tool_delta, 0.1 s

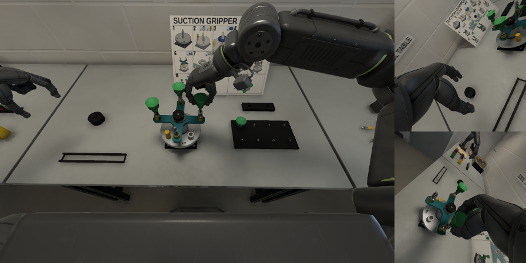R 9 296 292, 1 100 0, -97 1 26, 25, tips 13 20 104, 20 56 105, 5 59 105, -9 36 47, -19 36 42. L -398 270 259, 0 100 0, -42 0 -91, 64, tips 12 -1 105, 20 -78 105, 5 -78 105, -9 -34 56, -18 -33 50. Base. Head 0 57. Camera 492, 0 84 54, 100 0 0

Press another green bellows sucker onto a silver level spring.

R500499501500500500485t500515496i499493498m500492497r500500500l500500500 L500500500500500500501t500500500i500500500m500500500r500500500l500500500 B500500500
